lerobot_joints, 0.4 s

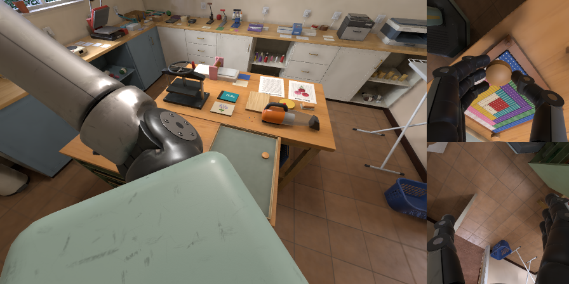R joints -3 134 20 124 -72 43 50, 390 -357 443, 0 0 -100, 0 100 0, 126, tips 0 -75 145, 23 74 147, 0 74 147, -23 74 147. L joints 46 138 -130 111 -16 13 -29, -109 593 110, 0 -4 -100, -7 100 -4, 36, tips 0 29 145, 23 -20 146, 0 -25 147, -23 -20 146. Torso joints 870. Base. Head 64 52. Camera 84 68 731, 27 55 -79, 90 -44 0
{"right_j1.pos": -3.4, "right_j2.pos": 134.3, "right_j3.pos": 20.2, "right_j4.pos": 123.5, "right_j5.pos": -71.9, "right_j6.pos": 43.5, "right_j7.pos": 50.4, "right_grip.pos": 100, "right_thumb_x.pos": 0.0, "right_thumb_y.pos": -75.3, "right_thumb_z.pos": 145.1, "right_index_x.pos": 23.0, "right_index_y.pos": 73.6, "right_index_z.pos": 146.7, "right_middle_x.pos": 0.0, "right_middle_y.pos": 73.6, "right_middle_z.pos": 146.7, "right_ring_x.pos": -23.0, "right_ring_y.pos": 73.6, "right_ring_z.pos": 146.7, "left_j1.pos": 46.1, "left_j2.pos": 138.1, "left_j3.pos": -130.1, "left_j4.pos": 111.3, "left_j5.pos": -16.2, "left_j6.pos": 12.8, "left_j7.pos": -28.5, "left_grip.pos": 29, "left_thumb_x.pos": 0.0, "left_thumb_y.pos": 28.6, "left_thumb_z.pos": 145.1, "left_index_x.pos": 23.0, "left_index_y.pos": -19.7, "left_index_z.pos": 145.9, "left_middle_x.pos": 0.0, "left_middle_y.pos": -25.2, "left_middle_z.pos": 147.3, "left_ring_x.pos": -23.0, "left_ring_y.pos": -19.8, "left_ring_z.pos": 146.0, "t1.pos": 869.8, "forward.pos": 0.0, "left.pos": 0.0, "turn_left.pos": 0.0, "pan.pos": 63.8, "tilt.pos": 51.9}

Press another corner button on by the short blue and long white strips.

{"right_j1.pos": -3.4, "right_j2.pos": 134.3, "right_j3.pos": 20.2, "right_j4.pos": 123.6, "right_j5.pos": -71.8, "right_j6.pos": 43.4, "right_j7.pos": 50.5, "right_grip.pos": 100, "right_thumb_x.pos": 0.0, "right_thumb_y.pos": -75.3, "right_thumb_z.pos": 145.1, "right_index_x.pos": 23.0, "right_index_y.pos": 73.6, "right_index_z.pos": 146.8, "right_middle_x.pos": 0.0, "right_middle_y.pos": 73.6, "right_middle_z.pos": 146.8, "right_ring_x.pos": -23.0, "right_ring_y.pos": 73.6, "right_ring_z.pos": 146.8, "left_j1.pos": 48.3, "left_j2.pos": 136.3, "left_j3.pos": -134.3, "left_j4.pos": 106.1, "left_j5.pos": -13.7, "left_j6.pos": 14.7, "left_j7.pos": -30.1, "left_grip.pos": 17, "left_thumb_x.pos": 0.0, "left_thumb_y.pos": 24.6, "left_thumb_z.pos": 144.1, "left_index_x.pos": 23.0, "left_index_y.pos": -19.8, "left_index_z.pos": 145.8, "left_middle_x.pos": 0.0, "left_middle_y.pos": -18.4, "left_middle_z.pos": 146.0, "left_ring_x.pos": -23.0, "left_ring_y.pos": -18.8, "left_ring_z.pos": 146.0, "t1.pos": 870.1, "forward.pos": 0.0, "left.pos": 0.1, "turn_left.pos": 0.0, "pan.pos": 63.7, "tilt.pos": 51.9}
